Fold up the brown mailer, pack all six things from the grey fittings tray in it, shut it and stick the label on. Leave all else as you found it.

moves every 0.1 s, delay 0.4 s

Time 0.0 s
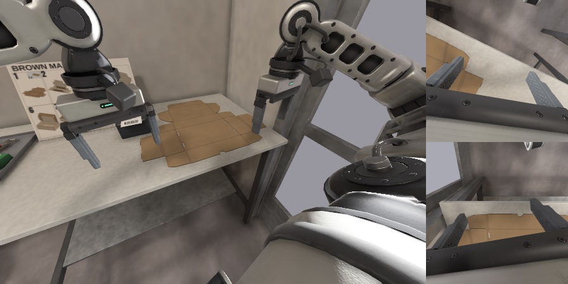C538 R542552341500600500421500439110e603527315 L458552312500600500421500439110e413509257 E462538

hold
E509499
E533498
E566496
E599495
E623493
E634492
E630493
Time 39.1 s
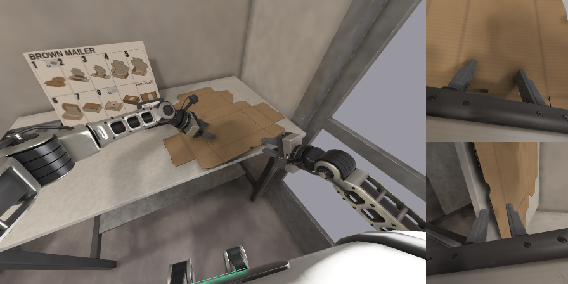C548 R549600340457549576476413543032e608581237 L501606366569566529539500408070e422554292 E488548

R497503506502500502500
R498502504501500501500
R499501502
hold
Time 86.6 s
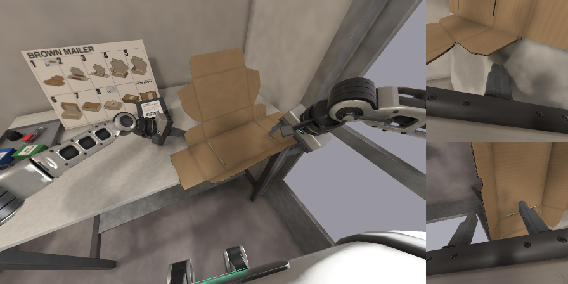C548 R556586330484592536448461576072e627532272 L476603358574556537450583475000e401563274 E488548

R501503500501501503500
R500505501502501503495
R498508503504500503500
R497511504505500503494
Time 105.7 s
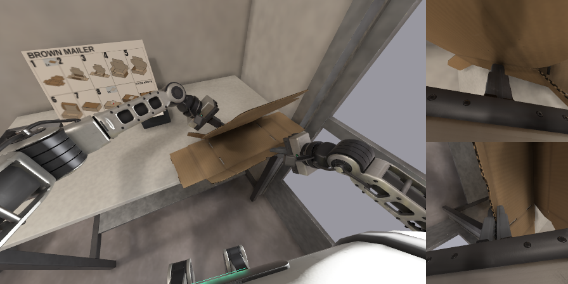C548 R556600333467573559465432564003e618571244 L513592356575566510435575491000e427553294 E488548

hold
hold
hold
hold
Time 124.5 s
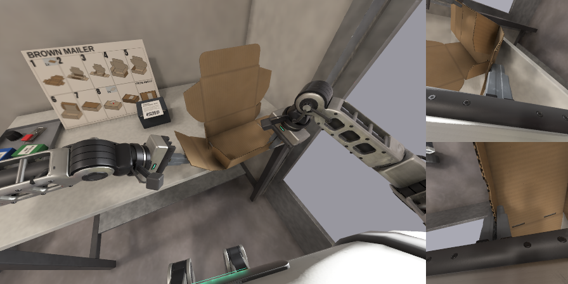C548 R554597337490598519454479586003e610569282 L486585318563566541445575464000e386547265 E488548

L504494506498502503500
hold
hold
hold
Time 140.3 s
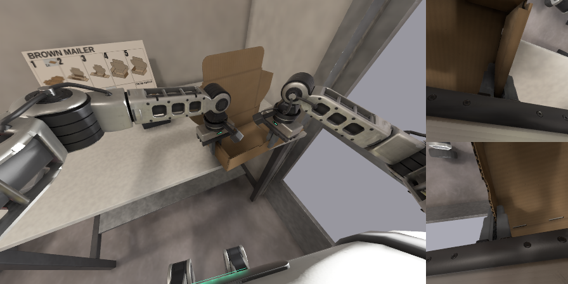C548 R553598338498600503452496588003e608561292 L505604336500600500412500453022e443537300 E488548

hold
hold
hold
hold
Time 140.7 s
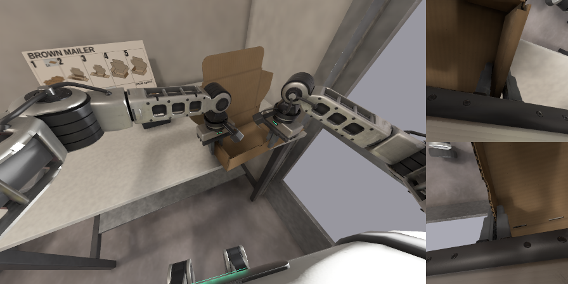C548 R553598338498600503452496588003e608561292 L505604336500600500412500453026e443537300 E488548

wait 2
L500501500500500500491
L500501499500500500483
L500500499
R500500500500500500514 L501500499500500500495
R500500500500500500505 L500500499500500500495
R500500500500500500514 L500499499500500500495
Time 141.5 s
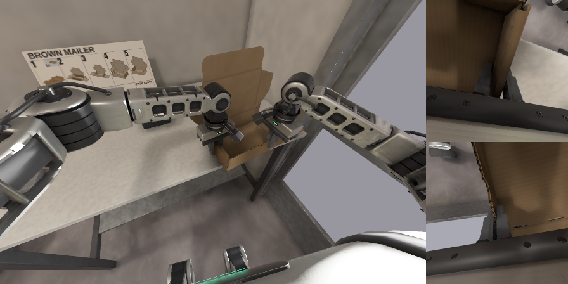C548 R553598338498600503452496588003e608561292 L505604336500600500412500453009e443537300 E488548

hold
hold
hold
R500500500500500500505
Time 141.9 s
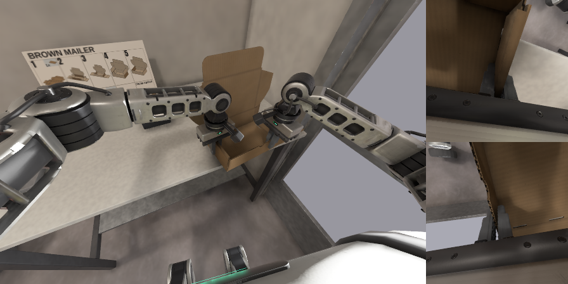C548 R553598338498600503452496588017e608561291 L505604335500600500412500452009e443537300 E488548

R500499500
R500496500e502493503
R500488500e504487506
R500481500e503483507 L500500500
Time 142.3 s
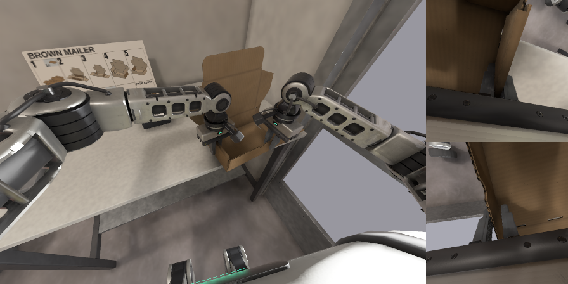C548 R553598338498600503452496588022e608561291 L505603335500600500412500452009e443537300 E488548

R500475500e502482507
R500473500e502481507
R501477500e502482506
R500483501499500500503e501484505
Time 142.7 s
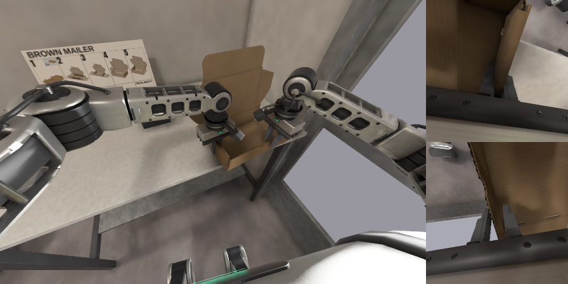C548 R553592338498600504452496588022e610555293 L505603335500600500412500452009e443536300 E488548

R500489501500499500500
R499493501501497500494
R498496501502494501500 L497500499
R498496501502492502493 L492500497500501500500
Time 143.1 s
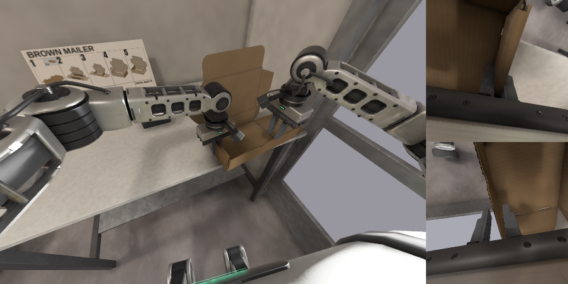C548 R553583338498600503452496588025e610548296 L505603335500600500412500452009e443536300 E488548

R498496502503489503500 L485500495
R497497503503487503500 L479500493500501500500
R496498503504486503500 L472500492500501500500
R495498503504485504496 L467500490500502500500e466495493
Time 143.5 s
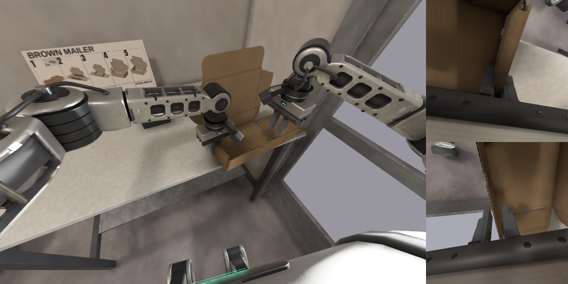C548 R553581338497600505445494583016e611547296 L503603335500600500412500453009e441536300 E488548

R495498504504484504500 L463500488499502500500
R494498505504484504500 L461500487499502500500
R494498506504484505500 L458500486500502500500
R494498506504484506497 L456500485500503500500
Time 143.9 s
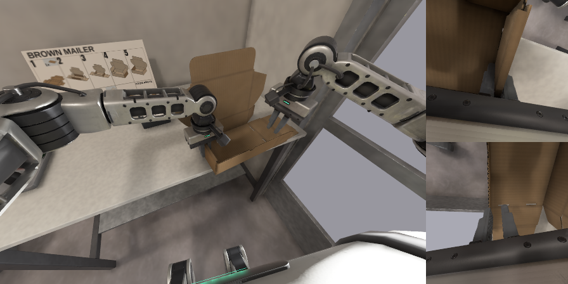C548 R551579340490599509430486570012e612546294 L492603331500600501411500455009e429535298 E488548

R494499505504486506506 L457500485e463494480
R493500505503487506500 L459499486499502500500
R492499506502489506500 L462499486499502500500
R490499507502490506500 L464500486500502500500
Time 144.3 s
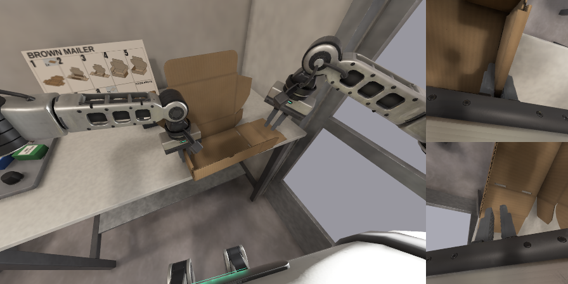C548 R549579342480597512417477550009e613546293 L474603326500600501409500458009e412535292 E488548

R487501508501490507500 L465500486500502500500
R483503509500490509503 L465499487500502500500
R478505510499489510503 L463499488500502500500
R475506511498489510503 L461500488500502500500e476495470
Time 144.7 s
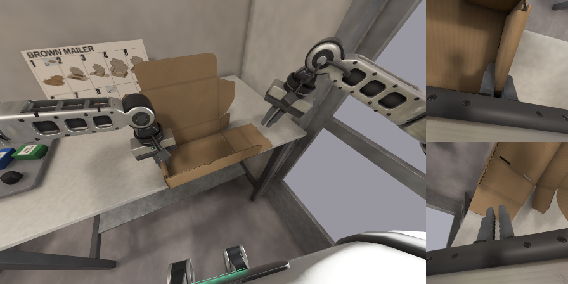C548 R545578345470595511412468534008e613547293 L458603320500600500408500461009e398532282 E488548

R472506513498489511503 L461500486500502500500
R470506513497490511492 L462499485500502500500
R468506512497490510500 L462499485500502500500
R466507512497491510500 L462500486500502500500
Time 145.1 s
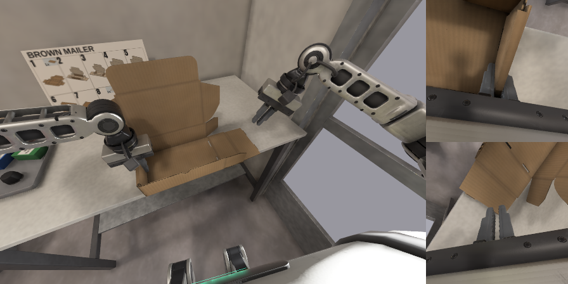C548 R536580349456590504413456520008e608551297 L442603314500600500407500464009e387532270 E488548

R467508511496492510500 L465501487500502500500
R468508510496493509500 L468501488500502500500
R469508508496494507500 L472501489
R469508507496495506500 L476500490500501500500
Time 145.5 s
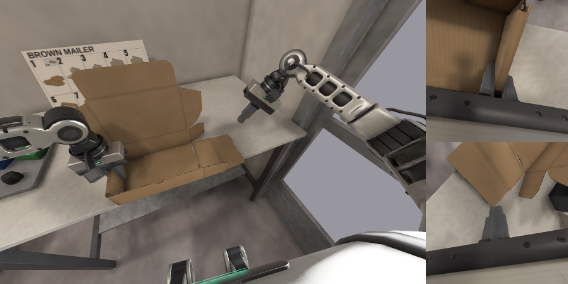C548 R523583355442581492418443510000e598557304 L425603308500600500406500467009e379531255 E488548

R466509507495496506500 L482500492
R463510507494496506500 L487499495
R461511505493496506500 L493499498
R461511502494497505500
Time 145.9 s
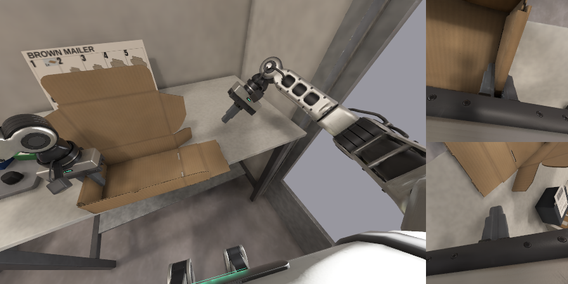C548 R509586358435573481425435506000e585560310 L413603303500600501405500470009e375531244 E488548

R463511501494498504500 L500500500500501500500
R467509502495498504500
R474508501496498503500
R482506501497499502500
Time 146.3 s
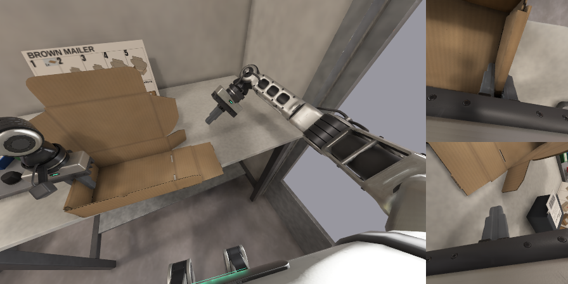C548 R493591360430565470430429509000e568561315 L409603302500600500405500470009e374531241 E488548

R491503501498500501500
hold
hold
hold
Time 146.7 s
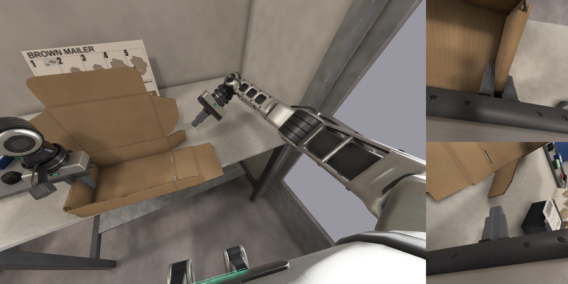C548 R482594361428560464433427512000e554559317 L409603302500600500404500471009e374531241 E488548

E502500
E519502
E549503
E581505
E602506
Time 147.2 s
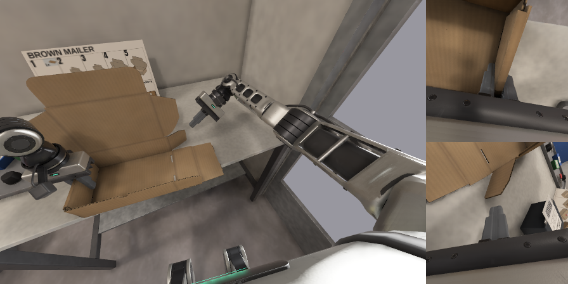C548 R481594361428559464433426512000e553559317 L409603302500600500404500471009e374531241 E488548

E602507
E581505
hold
hold
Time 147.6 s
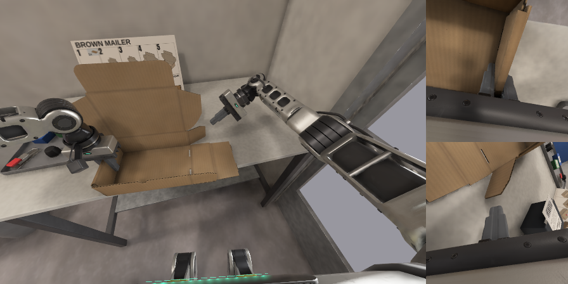C549 R516594362421559485439426530000e574558300 L431603325500600500400500498009e381531276 E504549

hold
hold
hold
hold
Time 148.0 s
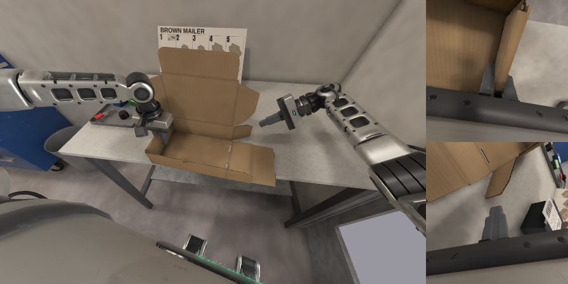C550 R550594354420559507450426545000e589558278 L458603341500600500403500525009e396531307 E519550

hold
R496502501500499501500
R492503502
R488503504500499501500
R486504504499499502500
R487504503
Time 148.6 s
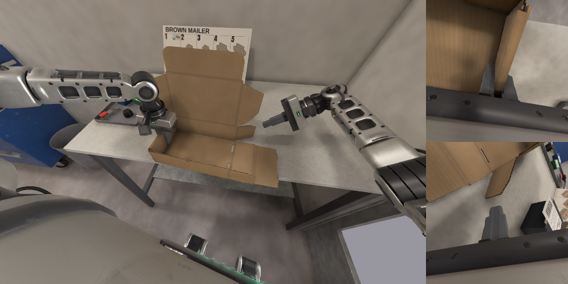C550 R551594354419559507450426546000e588558278 L459603341500600500403500526009e397531308 E520550

R488504502500500502500
R490503498
R491502494500500501500
R494501489500500501500
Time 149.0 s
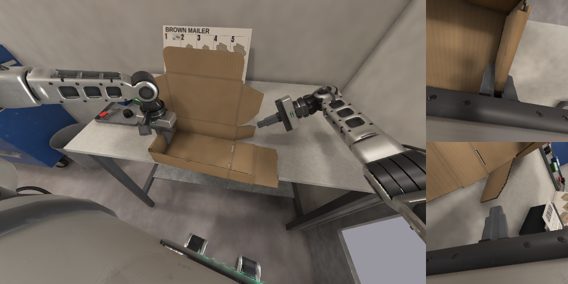C550 R545596355418557505451425545000e584557281 L459603341500600500403500526009e397531308 E520550

R494501486
R496501484501501501500
R497502484503502501500
R498502484504504500500
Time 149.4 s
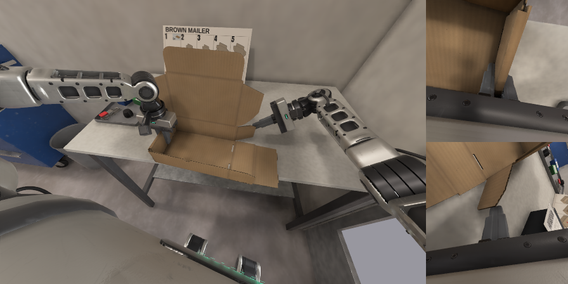C550 R541597353417555506453424545000e585562278 L459603341500600500403500526009e397531308 E520550

R498501484505504499500
R497501484505504499500
R495501484505503499500
R494501484506503498500
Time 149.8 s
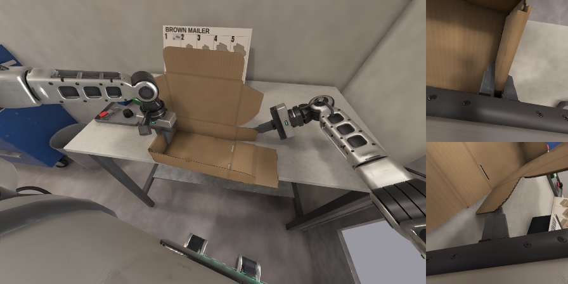C550 R540597346417555510454423544000e592569269 L459603341500600500403500526009e397531308 E520550

R493500484506504497500
R492500485506504497500
R490500487506504497500
R489499489505505496500
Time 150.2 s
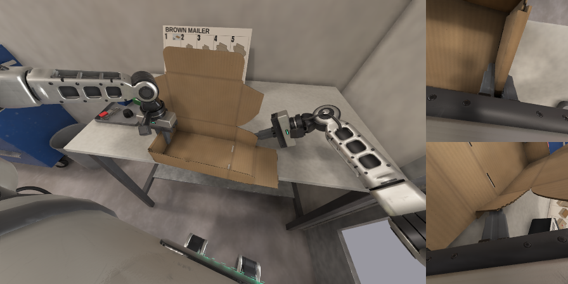C550 R538598340419556520455420540000e598574259 L459603341500600500403500526009e397531308 E520550

R488499491505505495500
R485499492505505494500
R483499493504505494500 L500500500500499500500
R482499494503506494500
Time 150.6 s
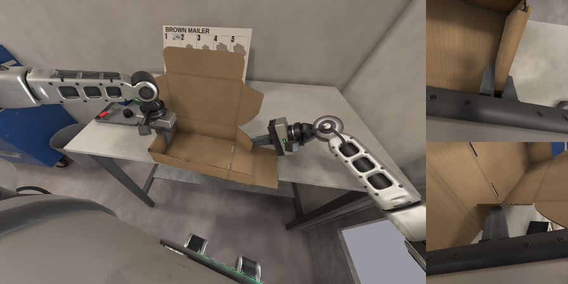C550 R534598334424558530453420536000e602576251 L459603341500600500404500526009e397531308 E520550

R481500496503506494500
R482500499501507495500
R484499503500508496500
R484498505499509496500
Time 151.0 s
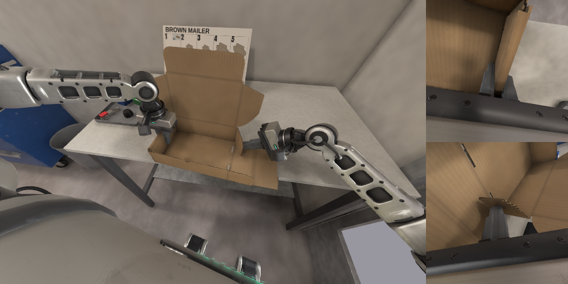C550 R527597331433562540449422536000e602577250 L459603341500600500404500526009e397531308 E520550

R485498506498509497500
R487499507497509498500
R489500508497509498500
R490500509498508498500
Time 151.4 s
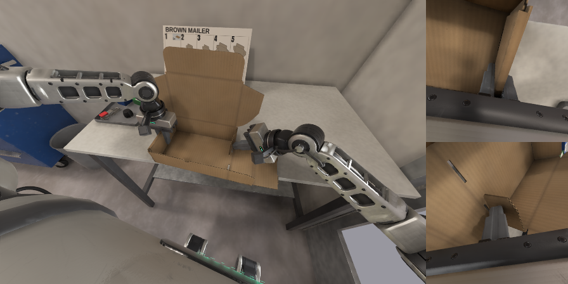C550 R520597332442567547448425541000e598579254 L459603341500600500403500526009e397531308 E520550

R491500509498508498500
R493500509499508499500e484505508
R494500508499507499500 Le500497501
R495501506499505500500
